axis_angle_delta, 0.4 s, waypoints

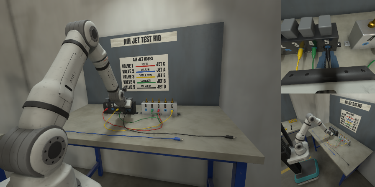R 687 200 51, 71 22 -66, 30 -95 0, 13. Base. Camera -58 -398 370, 82 53 -21, 53 -85 -6

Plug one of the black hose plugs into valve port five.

position: 1.1 0.3 0.0; gripper: 0.0
